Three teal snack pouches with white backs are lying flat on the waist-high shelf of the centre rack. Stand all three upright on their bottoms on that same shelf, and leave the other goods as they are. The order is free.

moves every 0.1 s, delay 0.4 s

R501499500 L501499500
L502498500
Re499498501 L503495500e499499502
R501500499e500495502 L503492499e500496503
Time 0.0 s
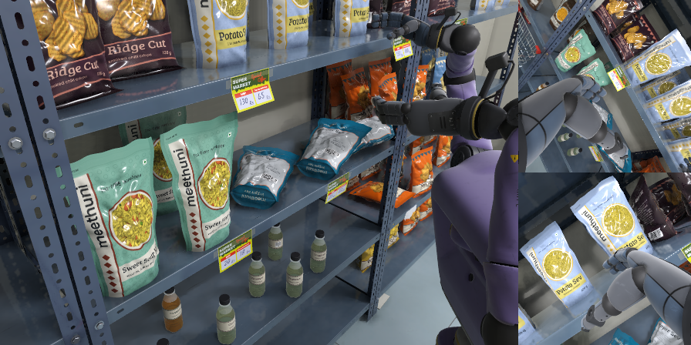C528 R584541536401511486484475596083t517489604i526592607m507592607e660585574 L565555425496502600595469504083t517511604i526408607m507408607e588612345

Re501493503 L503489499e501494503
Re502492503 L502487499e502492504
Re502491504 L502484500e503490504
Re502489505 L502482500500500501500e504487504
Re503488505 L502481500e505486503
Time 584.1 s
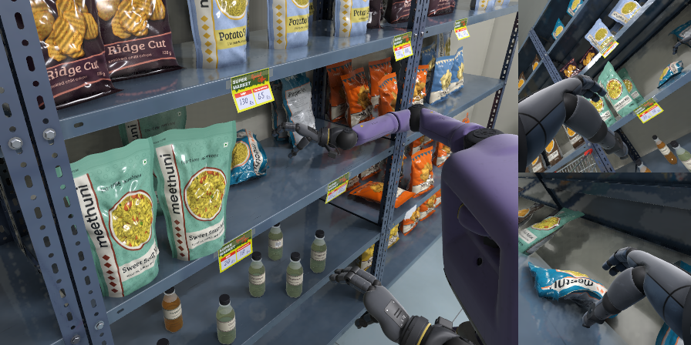C528 R518635559417555507445417505079t517493605i526588606m507588606e637624586 L542643393437553557542585468083t517511604i526408607m507408607e634640311

hold
R501498499
R501498499
hold
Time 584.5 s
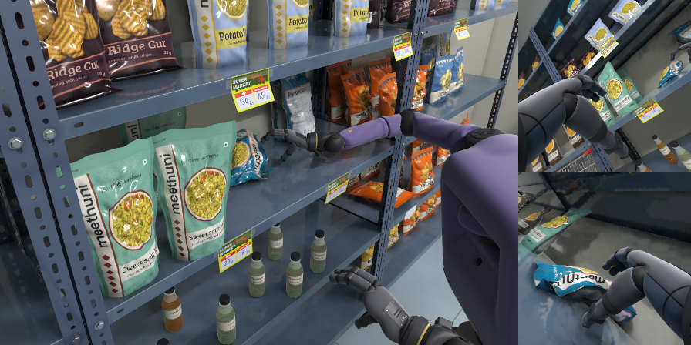C528 R510640559417556501444417501079t517493605i526588606m507588606e631627584 L542643393437553557542585468083t517511604i526408607m507408607e634640311

hold
R504497495500502501500t500501500i500497500m500497500
R507496489500505501500t500512500i500488500m500488500
R511496482500510500500i500488500m500488500
R513497477500513500500t500511500i500488500m500488500
R512497475501515500500t500510500i500489500m500489500
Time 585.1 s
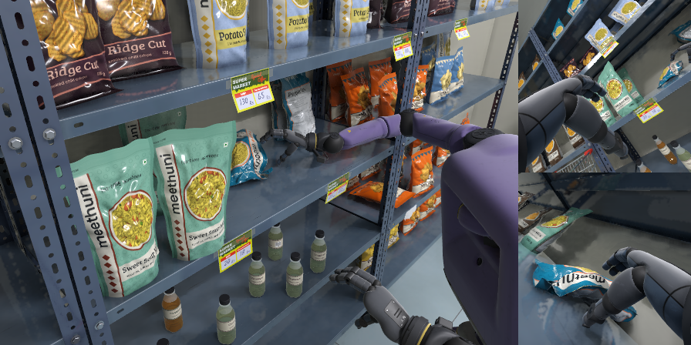C528 R510640559417556502444417501079t517493605i526588606m507588606e630627584 L542643393437553557542585468083t517511604i526408607m507408607e634640311

R509498476501516500500t500504500i500496500m500498500
R503498477500516500500t501513499i500491499m500495500
R498499477500517500500t500503500i500497500e464507478
R493499474501518501500t500507499i500493499m500496499e457507470
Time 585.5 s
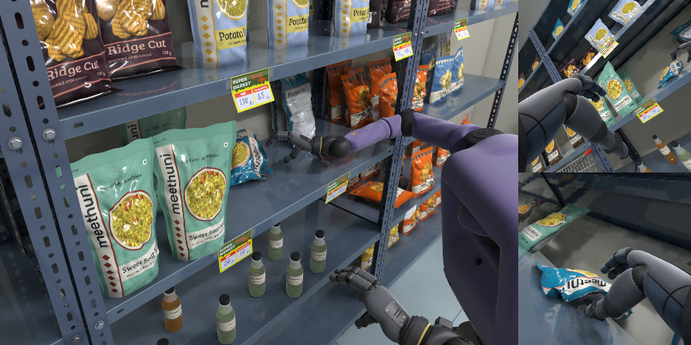C528 R514639552418555512445417509056t517504606i526576606m507576606e629627583 L542643393437553557542585468083t517511604i526408607m507408607e634640311

R489500472501519501500t499500500i500499500m500499500e454508463
R486501471501519501500t500498500
R485500473501518502500i500501500
R486501476501517501500i500501500m500501500
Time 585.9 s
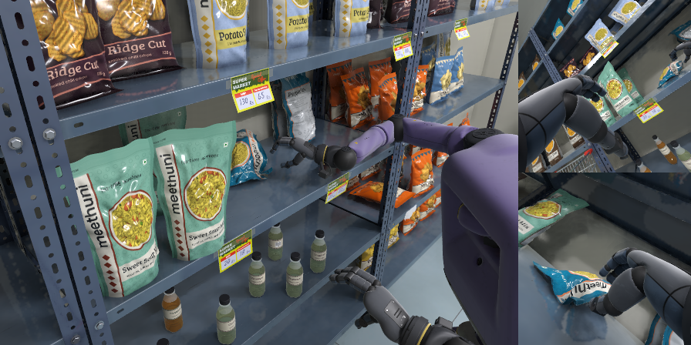C528 R515639543423556532449417522039t517514606i526568606m507568606e617630577 L542643393437553557542585468083t517511604i526408607m507408607e634640312

R487502481501516501500t500499500
R488502486501514501500
R487502491500513501500
R487503495500512500500
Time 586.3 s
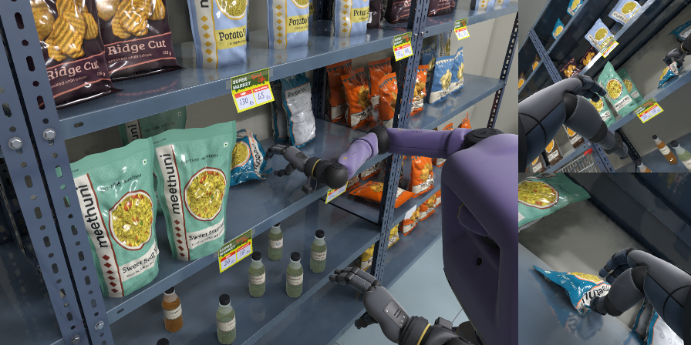C528 R509640531434555552457416534038t517513606i526567606m507567606e598634559 L542643393437553557542585468083t517511604i526408607m507408607e634640312

R486504497500511500500
R487504500500509501500
R489503503500506501500
R491503508500504500500
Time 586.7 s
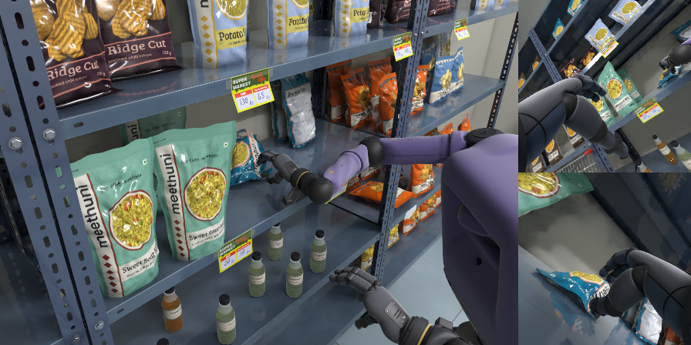C528 R504642525448554566466416543040t517513606i526568606m507568606e588636542 L542643393437553557542585468083t517511604i526408607m507408607e635640312

R492502511
R493501511500501500500
R495500509
R498499505
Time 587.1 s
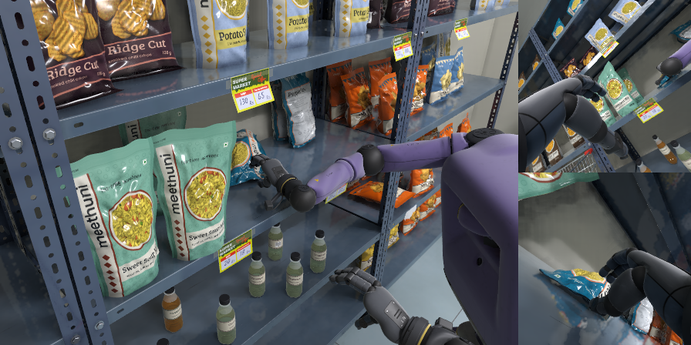C528 R498645524457554572473416547040t517512606i526568606m507568606e584637530 L542643393437553557542585468083t517511604i526408607m507408607e635640311

hold
hold
hold
hold
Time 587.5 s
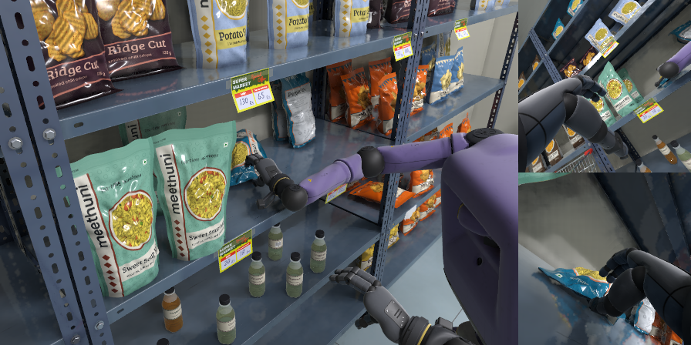C528 R495646528459554573473416547040t517512606i526568606m507568606e583637527 L542643393437553557542585468083t517511604i526408607m507408607e635640312

hold
R501499502
hold
R502499501
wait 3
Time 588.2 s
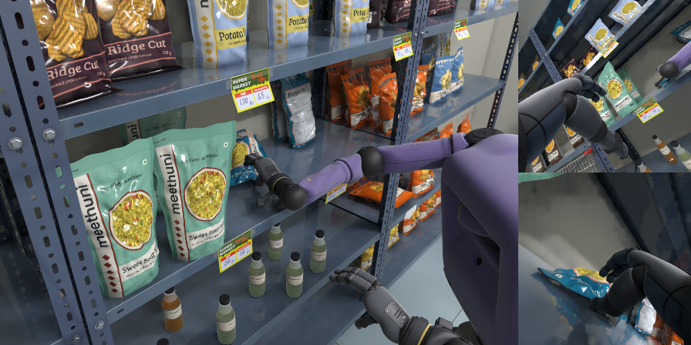C528 R494646529459554573473416547040t517513606i526568606m507568606e583637528 L542643393437553557542585468083t517511604i526408607m507408607e635640312

R500500503498500500500e499497497
R498501506497500499500e499496497
R497500508e499498497
R496499508
R496498508
R496498508
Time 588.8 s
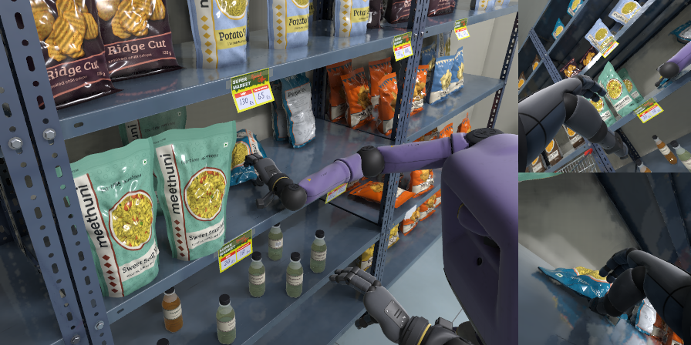C528 R494647529459555573473417548040t517512606i526568606m507568606e583636528 L542643393437553557542585468083t517511604i526408607m507408607e635640312

R495497508501500501500
R495496507502500501500
R496496508502500501500
R496495509503500502500
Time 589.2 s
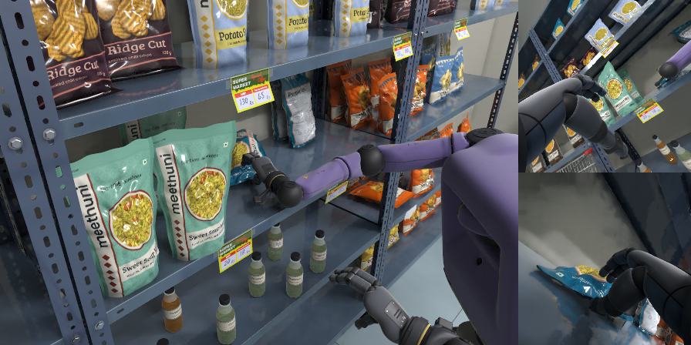C528 R492647532460557572473418550040t517512606i526568606m507568606e583635528 L542643393437553557542585468083t517511604i526408607m507408607e635640312

R495495509503500502500t500502500
R495495508503500502500
R496495508503500502500t500503500
R497496509
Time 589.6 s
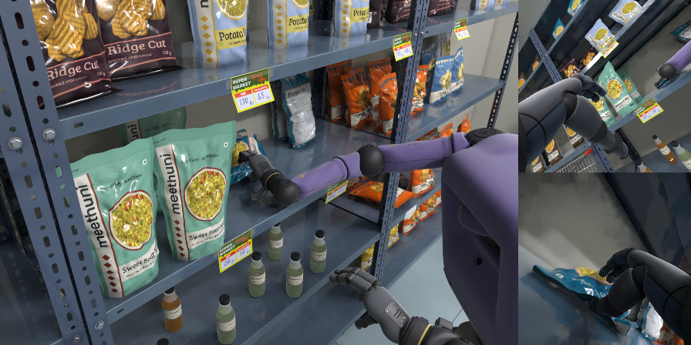C528 R489646535459555573473416548041t517511606i526568606m507568606e583635526 L542643393437553557542585468083t517511604i526408607m507408607e635640312

R499497508502500501500t500504500
R499497506t500505500
hold
hold
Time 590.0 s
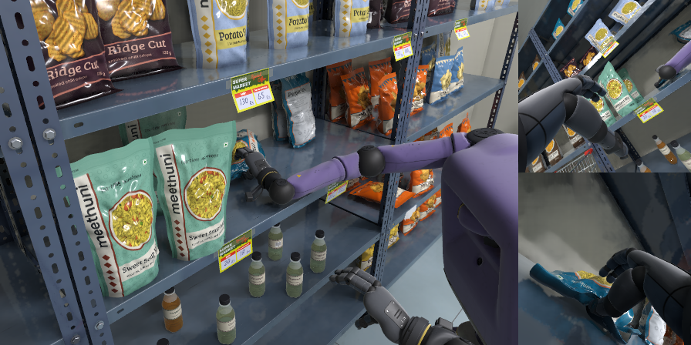C528 R486645538458550575476414544042t517510606i526568606m507568606e582634524 L542643393437553557542585468083t517511604i526408607m507408607e635640312

Rt499505500
hold
Rt499505500
hold
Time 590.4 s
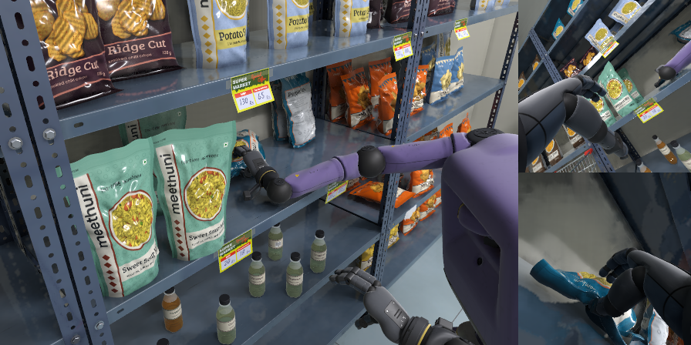C528 R485644540457549576476413543041t517511606i526568606m507568606e582634523 L542643393437553557542585468083t517511604i526408607m507408607e635640312

hold
hold
hold
hold
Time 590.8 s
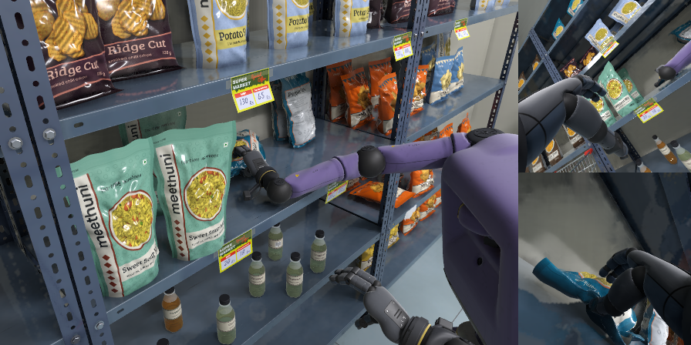C528 R485644540457549576476413543040t517512606i526568606m507568606e582634523 L542643393437553557542585468083t517511604i526408607m507408607e635640312

R505498501
R508498498500499500500t499504499
R512497495499497500500
R515497492498496499500
R517497490498495499500
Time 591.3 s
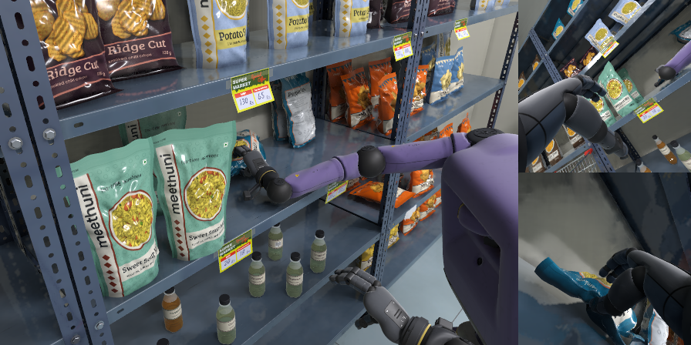C528 R485644540457549576476413543039t517513606i526568606m507568606e582634523 L542643393437553557542585468083t517511604i526408607m507408607e635640312

R518496488499495499500t499501500
R518496488499495498500
R516496488499496498500t500499500
R513497491499497499500t500498500e502498508
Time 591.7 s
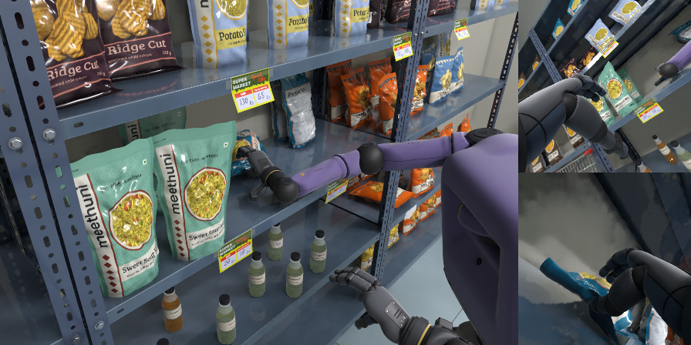C528 R489643537454550574474413543038t517515605i526568606m507568606e584635530 L542643393437553557542585468083t517511604i526408607m507408607e635640312

R509498494499498500500t501497500e501497505
R505498498499499500500
hold
hold
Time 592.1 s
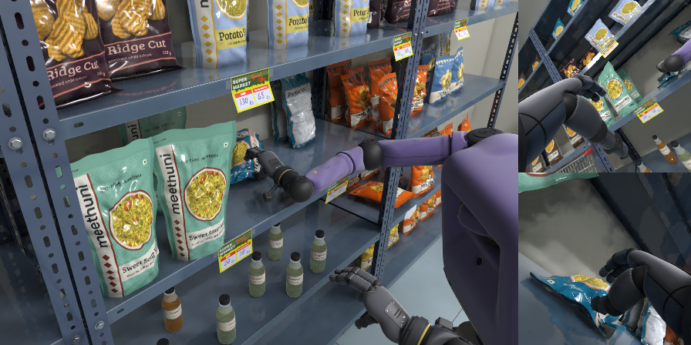C528 R496642531450552569469415542037t516515605i526568606m507568606e586635538 L542643393437553557542585468083t517511604i526408607m507408607e635640312

hold
R500500501500501500500
R498502502500502500500
R496504502499503500500
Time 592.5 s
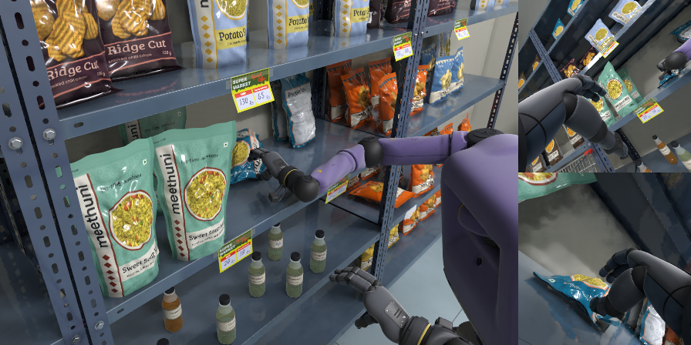C528 R498642529449553568468415543039t517513605i526568606m507568606e587634540 L542643393437553557542585468083t517511604i526408607m507408607e634640311

R496506504499504499500
R496507504499504499500
R495506504498504500500
R496504503498504500500
R498503503
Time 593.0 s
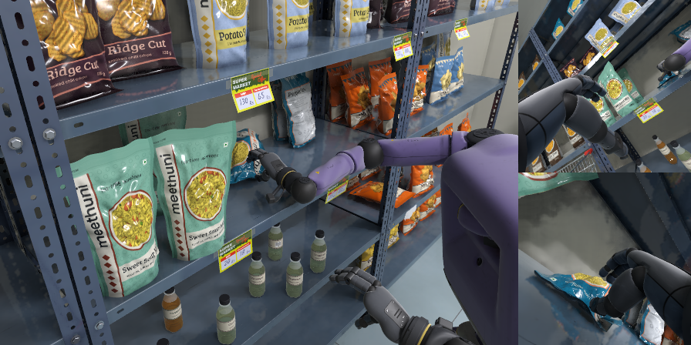C528 R496643530451554569469416544039t517513605i526568606m507568606e586635537 L542643393437553557542585468083t517511604i526408607m507408607e634640311

R498501504500501500500
R496499507
hold
hold
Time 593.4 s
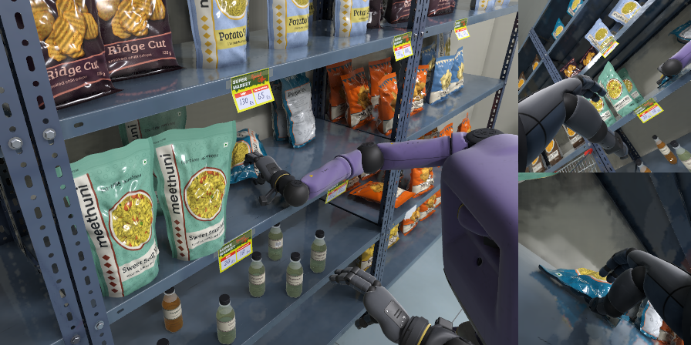C528 R494646531456556570471417548039t517513605i526568606m507568606e584636532 L542643393437553557542585468083t517511604i526408607m507408607e634640311

hold
hold
hold
hold
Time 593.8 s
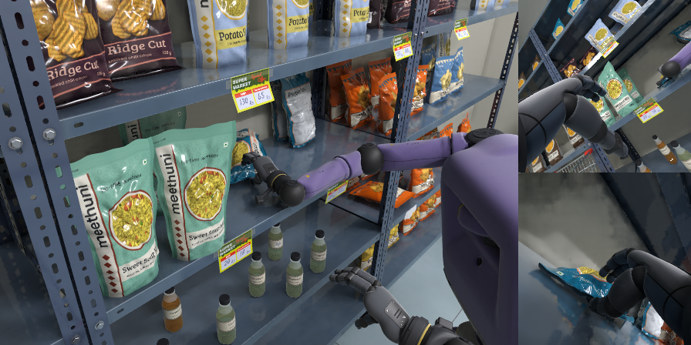C528 R492647533457556571471417548040t517513605i526568606m507568606e584636531 L542643393437553557542585468083t517511604i526408607m507408607e634640311

R500500502t500505500i500495500m500495500
R499501503
R499501503
R499501502t500504500i500496500m500496500
R499501502i500496500m500496500
R499501502t500503500i500496500m500496500
R500501501t500503500i500496500m500496500
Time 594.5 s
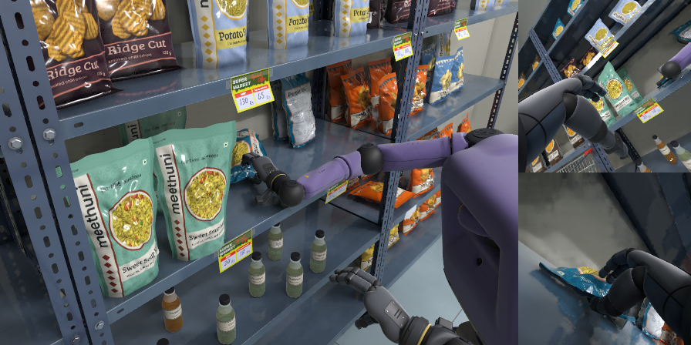C528 R492648534457556571471417548034t517515605i526565606m507565606e584636531 L542643393437553557542585468083t517511604i526408607m507408607e634640311

R502501500t500503500i500496500m500496500
Rt500504500i500496500m500496500
R502500500i500496500m500496500
R502500499t500504500i500496500m500496500
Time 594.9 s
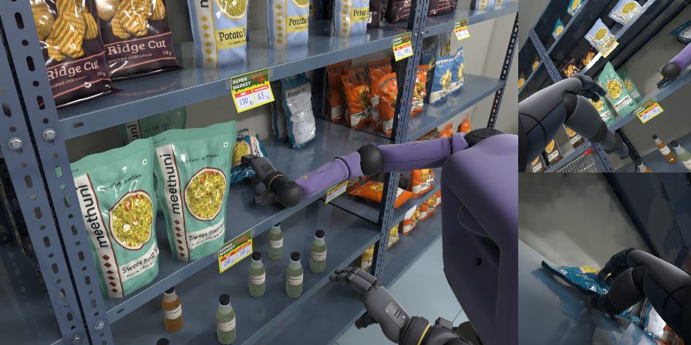C528 R491649534457556571471417548026t517519605i526560606m507560606e584636530 L542643393437553557542585468083t517511604i526408607m507408607e634640311

R503500499t500504500i500496500m500496500
R503500499t500504500i500496500m500496500
R502500500t500504500i500496500m500496500
R502500499t500504500i500496500m500496500
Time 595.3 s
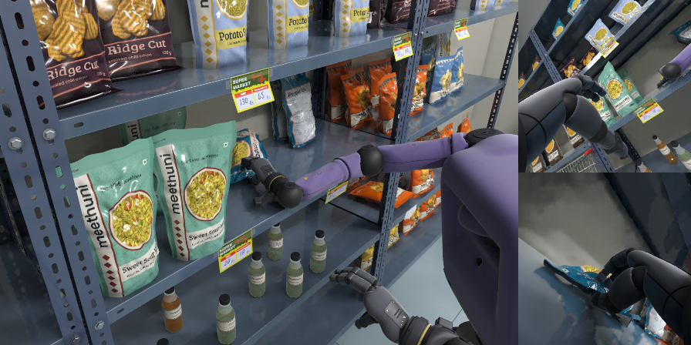C528 R491650534457556571471417548018t517522605i526555606m507555606e584637530 L542643393437553557542585468083t517511604i526408607m507408607e634640311

Rt500505500i500496500m500496500
R502499500t500505500i500496500m500496500
Rt500505500i500496500m500496500
Rt500505500i500496500m500496500
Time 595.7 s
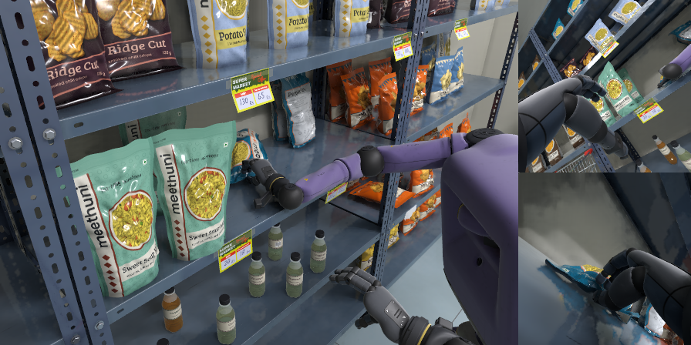C528 R491650534457556571471417548010t517525606i526551606m507551606e584637530 L542643393437553557542585468083t517511604i526408607m507408607e634640311

Rt500505500i500496500m500496500
Rt500506500i500495500m500495500
Rt500504499i500499499m500499499
R503494500t501514495i500491495m500494497
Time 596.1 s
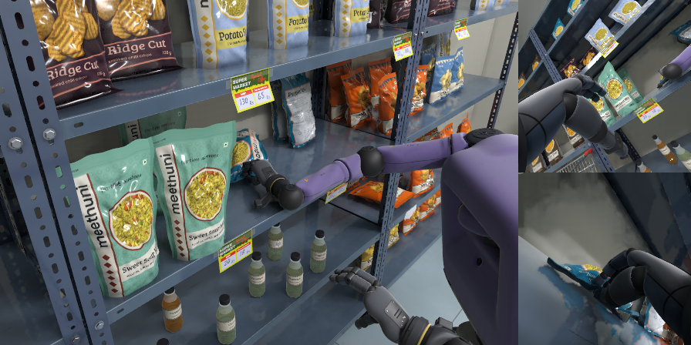C528 R491650533457556571471417548000t517530606i526546606m507546606e584637530 L542643393437553557542585468083t517511604i526408607m507408607e634640311

R504489499t502525490i500484491m500490495
R504486498t503531485i500480488m500487494
R505486497
R504490498i500478486
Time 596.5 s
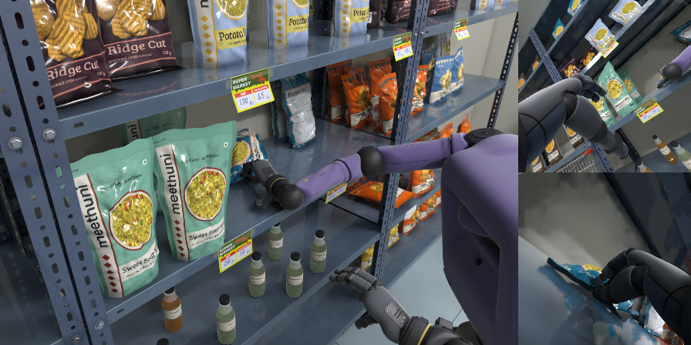C528 R492650533457556571471417548000t517531607i526545607m507545607e584637530 L542643393437553557542585468083t517511604i526408607m507408607e634640311

Rt504523489m500482491
Rt503517491i500471483
Rt503515493
hold
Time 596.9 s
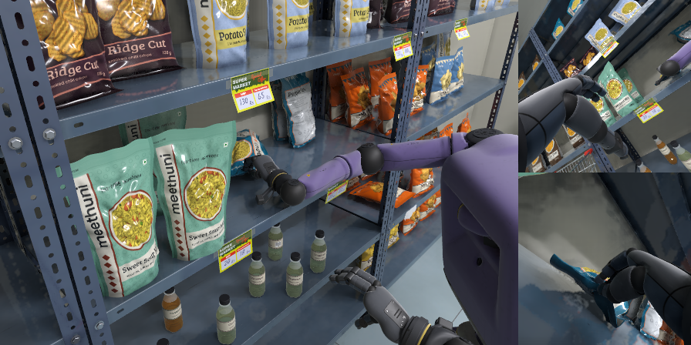C528 R493645532457556571471417548000t517542603i526551611m507551611e584636531 L542643393437553557542585468083t517511604i526408607m507408607e634640311

hold
Rt504516492
hold
hold
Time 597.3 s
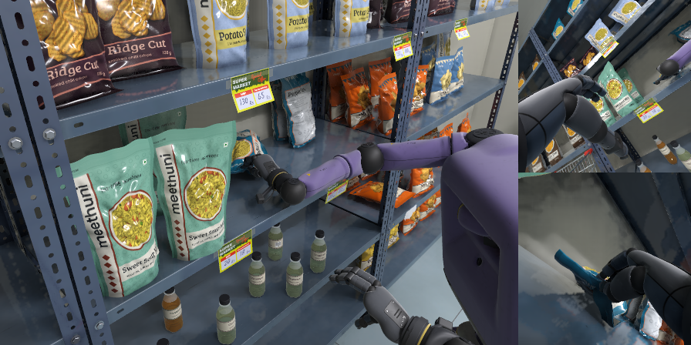C528 R493645532457556571471417548000t516544602i526552611m507552611e584635531 L542643393437553557542585468083t517511604i526408607m507408607e634640311

hold
hold
hold
R504498498
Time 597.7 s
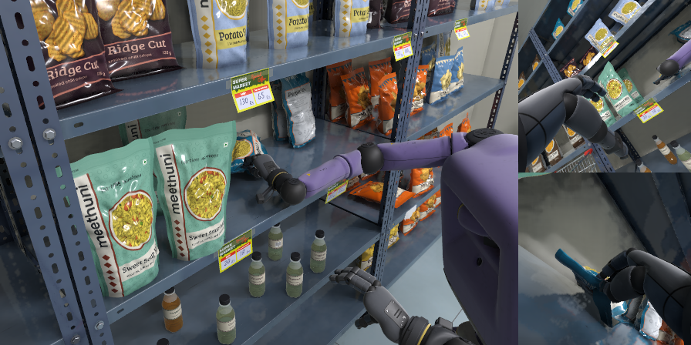C528 R493645532457556571471417548000t516545601i526552611m507552611e584635531 L542643393437553557542585468083t517511604i526408607m507408607e634640311

R507498495500498500500
R512499490500497500500
R516500486500496500500
R519500481501494500500t504519490e504501509
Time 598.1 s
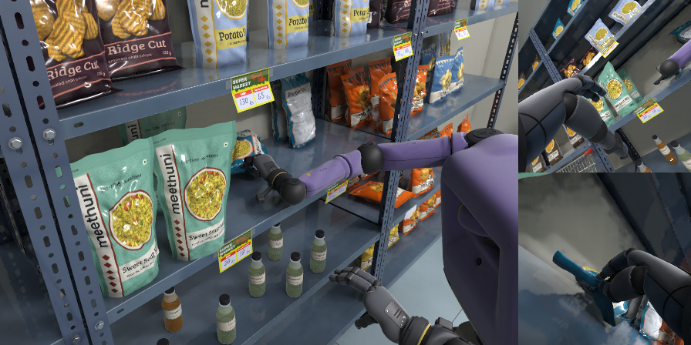C528 R493645532457556571471417548000t517544602i526552611m507552611e584635531 L542643393437553557542585468083t517511604i526408607m507408607e634640311

R522500479501493500500e504501510
R525499477500492500500e504503509
R527501475500492500500e504505508
R528500473500492501500e503504505
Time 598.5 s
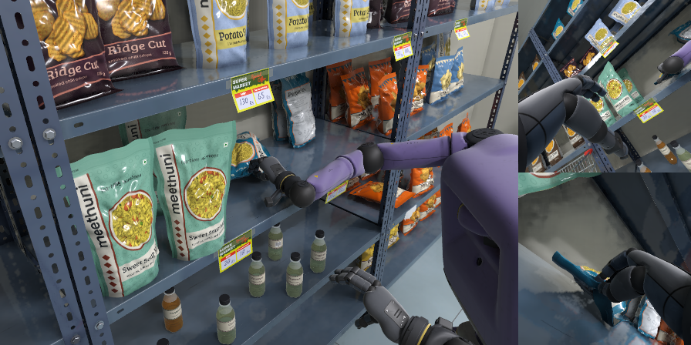C528 R498645526453556569469417546000t516541603i526551611m507551611e585636534 L542643393437553557542585468083t517511604i526408607m507408607e634640311

R528500472501492501500e502504503
R527499473501492500500e501503501
R526500474500492500500e501504500
R525500476500492500500e501507498
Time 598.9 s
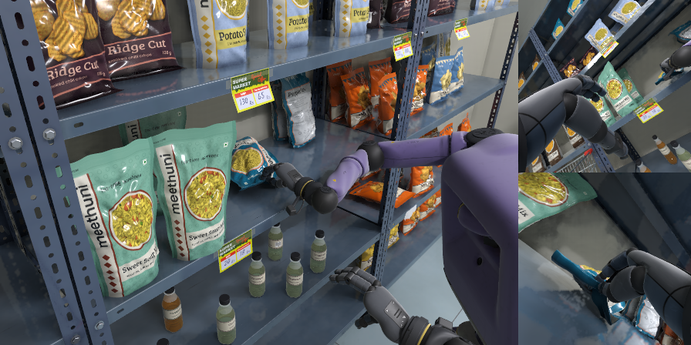C528 R508646516445555563464416541000t516542603i526550610m507550610e587637539 L542643393437553557542585468083t517511604i526408607m507408607e635640312

R523500477501493501500e503515496
R520499480500494501500e505521494
R517499484500495500500e505520495
R512499489500496500500e503513496
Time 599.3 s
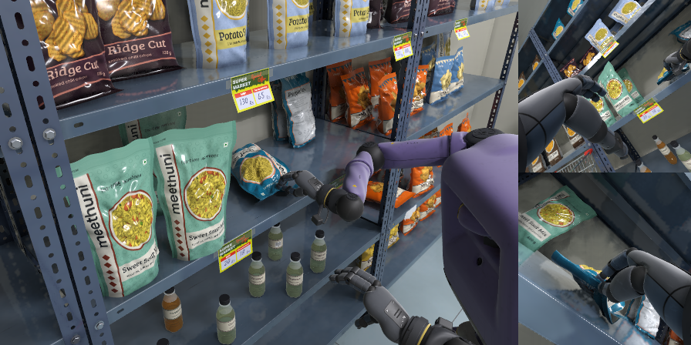C528 R519646504437554556460416536000t517542603i526552611m507552611e588639541 L542643393437553557542585468083t517511604i526408607m507408607e634640312

R508499494e502508497
R504498497500499501500
R502499499t504512494
hold
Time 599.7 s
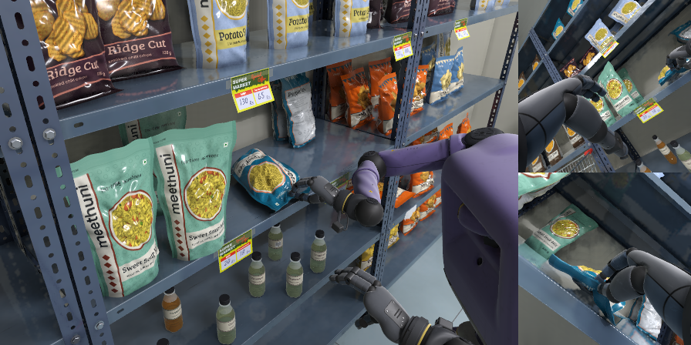C528 R527646496432553551457415532000t516540603i526551610m507551610e590646539 L542643393437553557542585468083t517511604i526408607m507408607e635640312

hold
Ri500475484
Ri500478486
hold
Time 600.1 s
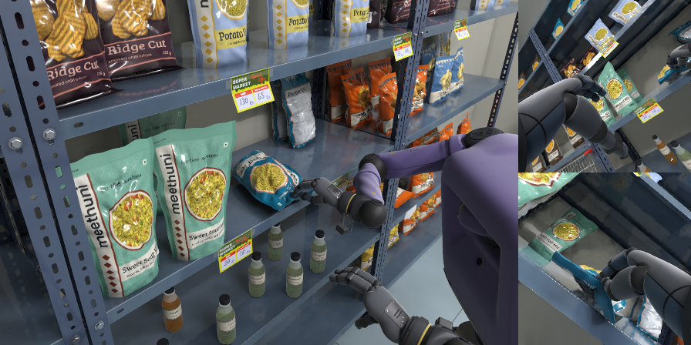C528 R528646494431553550457415531000t518550599i526551611m507551611e590648538 L542643393437553557542585468083t517511604i526408607m507408607e635640312

Rt502513493m500488493
hold
hold
hold
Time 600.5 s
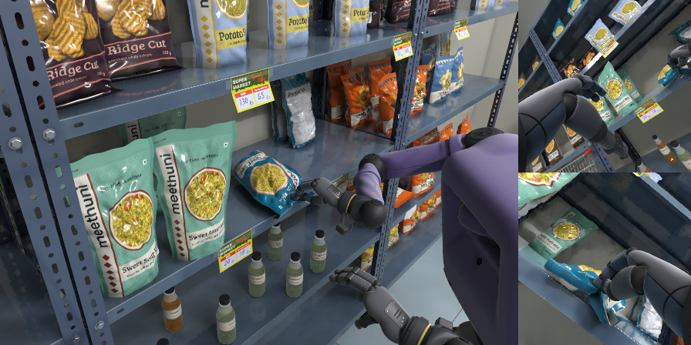C528 R528646494431553550457415531000t518547601i526544608m507544608e590648538 L542643393437553557542585468083t517511604i526408607m507408607e635640312

hold
hold
Ri500483489
hold
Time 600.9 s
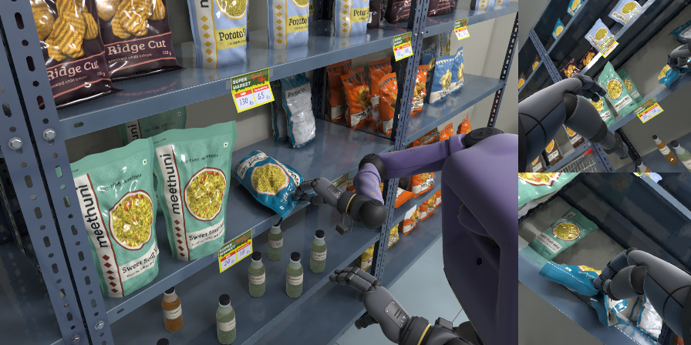C528 R528646494431553550457415531000t518548601i526543607m507543607e590648538 L542643393437553557542585468083t517511604i526408607m507408607e635640312

hold
hold
hold
hold
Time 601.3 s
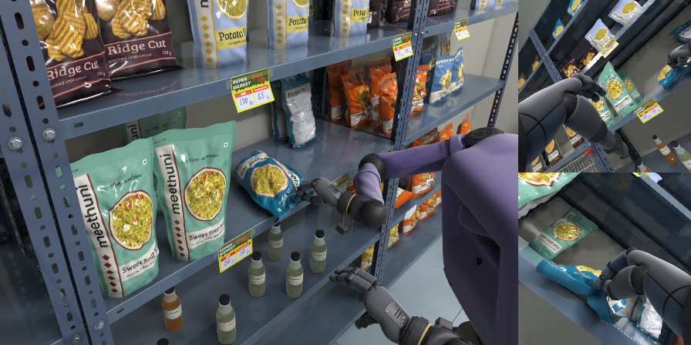C528 R528646494431553550457415531000t518547601i526540606m507540606e590648538 L542643393437553557542585468083t517511604i526408607m507408607e635640312

hold
hold
hold
hold
hold
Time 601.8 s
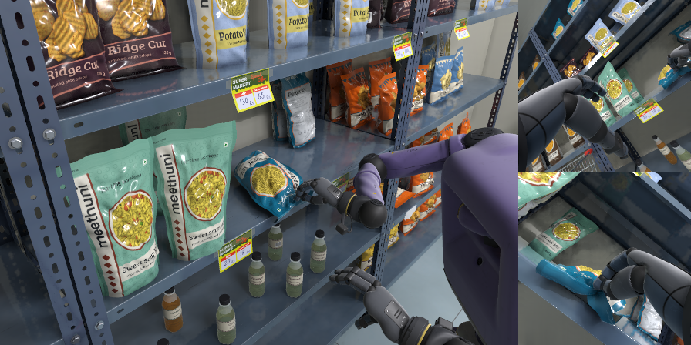C528 R528646494431553550457415531000t518547601i526540606m507540606e590648538 L542643393437553557542585468083t517511604i526408607m507408607e635640312

hold
hold
hold
hold
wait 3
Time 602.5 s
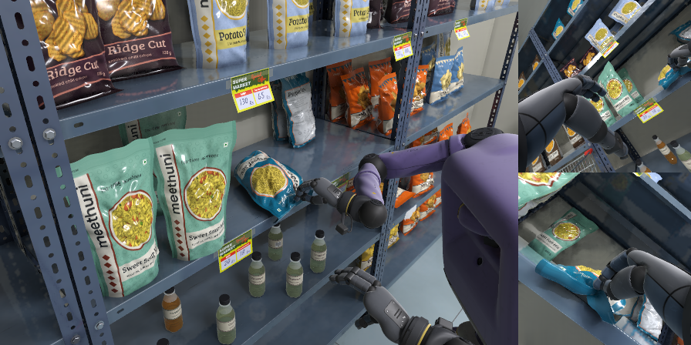C528 R528646494431553550457415531000t518547601i526540606m507540606e590648538 L542643393437553557542585468083t517511604i526408607m507408607e635640312

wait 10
Ri500487491
hold
R502500497
R502501493501499501500e500508493
R502502489501498501500e502513490
R502503486501498502500m500496498e503516488
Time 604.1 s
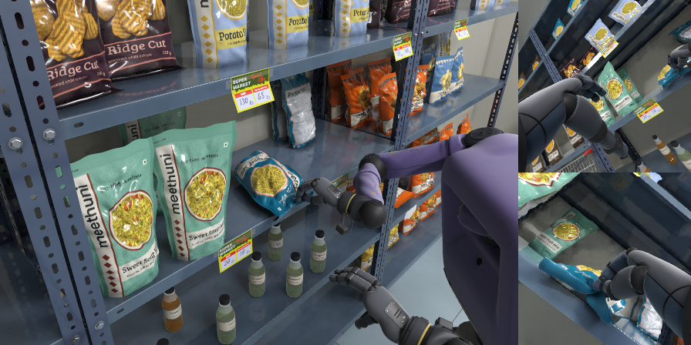C528 R528646494431553550457415531000t519546601i526537604m507537604e590648538 L542643393437553557542585468083t517511604i526408607m507408607e635640312

R503503487501498502500i500489493e503514488
R502503489501498501500e502510491
R501500495e501505495
hold
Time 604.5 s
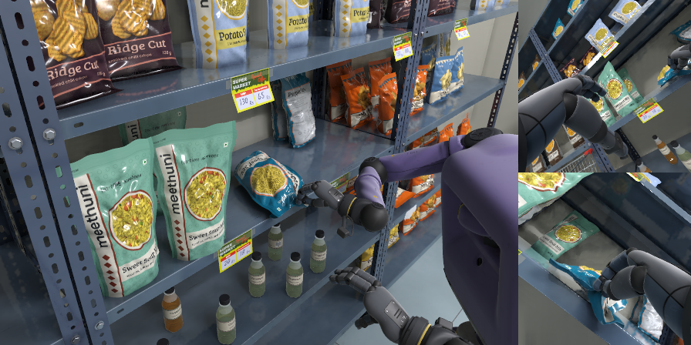C528 R528647491430552549457415530000t518547601i526536603m507536603e591651536 L542643393437553557542585468083t517511604i526408607m507408607e634640312

hold
hold
R502500500
R502501499t500504498i500499498m500505502e503507497
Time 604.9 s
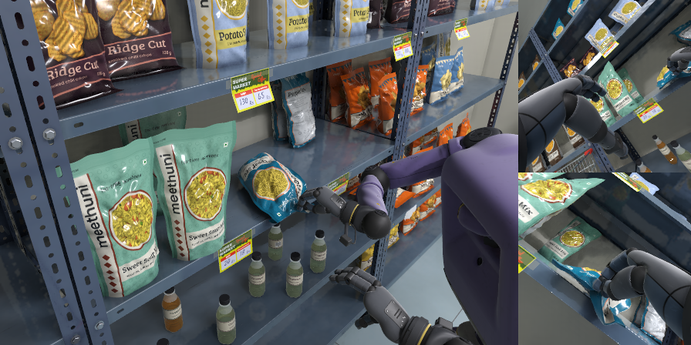C528 R528649487428550548458413528000t518547601i526536603m507536603e591655532 L542643393437553557542585468083t517511604i526408607m507408607e634640312

R502501499t499478506i500522505m500526506e504510496
R502500500500500501500t498459506i500538505m500542505e504509497
R502499500500499502500t497450505i500543504m500546504e504507498
R502500499501499502500t497442504i500548504m500549503e504507498
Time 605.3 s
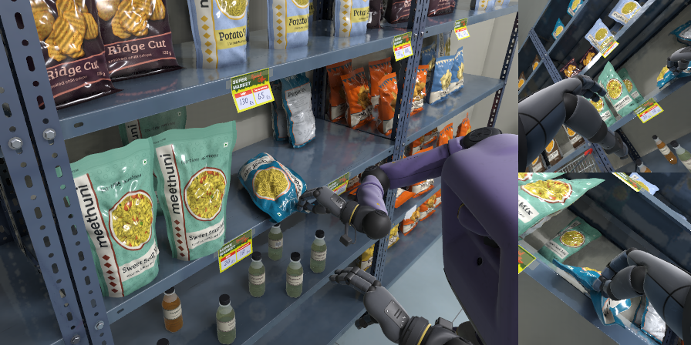C528 R528649487428550548458413528000t518547601i526536603m507536603e592655532 L542643393437553557542585468083t517511604i526408607m507408607e634640312

R502500499501499502500t498433502i500551503m500552503e504508498
R502501499501499502500t499425499i500555502m500556502e505508498
R503500499501499502500t500421498i500559501m500560501e505507499
R503500498501498502500t502419496i500563498m500565498e505507499
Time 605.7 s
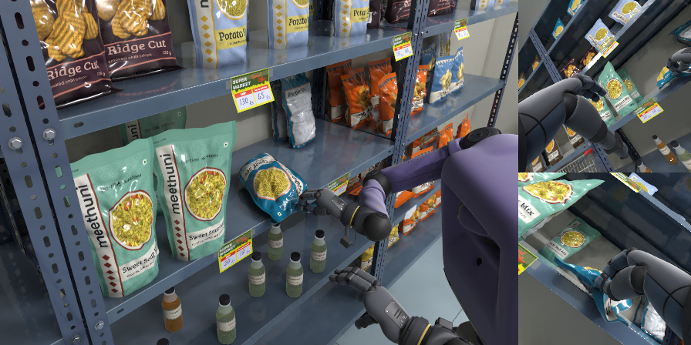C528 R528650486427549548459413527000t518549599i526542600m507542600e593659531 L542643393437553557542585468083t517511604i526408607m507408607e634640312

R503502498501498503500t498420497i500565498m500567496e505508499
R503502497502498504500t502419496i500566497m500569495e505508498
R503502497502498504500t505427495i500559496m500560494
R503502498502498504500t501493497i500496501m500496501e506508499
